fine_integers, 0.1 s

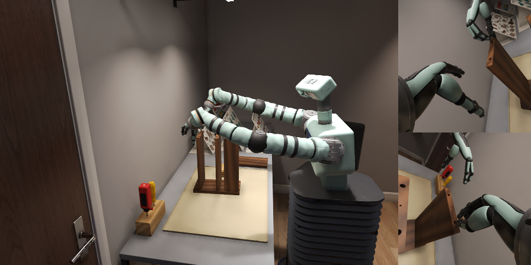R 679 -70 358, 7 6 -100, 71 70 9, 0, tips 13 33 104, 20 45 105, 5 46 105. L 709 101 352, 19 -20 -96, -64 72 -27, 81, tips 13 10 103, 18 -89 104, 4 -90 105. Base. Camera 356 1437 821, 21 -93 -31, -98 -21 -4
67855,-6978,35834,11976,28574,1280,47,1258,3262,10386,1961,4515,10486,497,4623,10457,70907,10137,35158,-10780,28148,-3919,8060,1264,1046,10322,1751,-8912,10407,361,-8950,10529,0,0,0

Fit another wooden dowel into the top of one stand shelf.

67879,-6981,35811,11977,28575,1267,0,1358,3654,10294,1918,4363,10424,491,4467,10401,70913,10129,35149,-10779,28149,-3911,8037,1261,967,10353,1744,-8942,10470,363,-8970,10526,0,6,2
